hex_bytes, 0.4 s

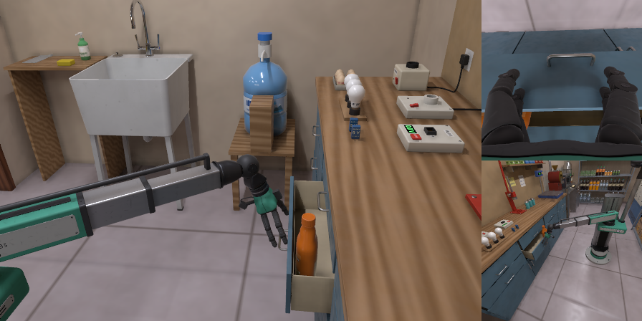R 103 792 1018, 41 91 -5, 13 0 99, 126, tips 18 -74 146, 18 74 147, -18 74 146, -18 -75 147. Camera 1421, -2 47 88, 100 3 0

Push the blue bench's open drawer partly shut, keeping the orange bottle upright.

6A07FD8A4800800800000800800800800800800800800800800800800
